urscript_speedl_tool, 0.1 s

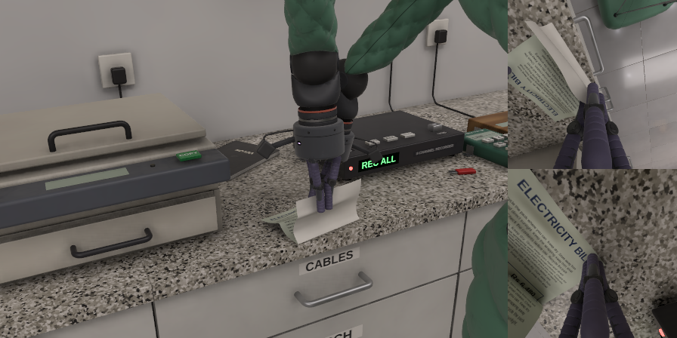R 106 441 921, -24 97 -1, -53 -12 84, 2. L 102 389 785, 5 100 -8, 55 -9 -83, 6. Camera 454, -2 38 93, 100 4 0

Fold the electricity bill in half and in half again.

speedl(in_tool([0.000, 0.000, 0.000, 0.00, 0.00, 0.00]), a=5) # right
rq_move(255) # right
speedl(in_tool([0.001, 0.061, 0.009, 0.63, 0.01, 0.00]), a=5) # left
rq_move(236) # left
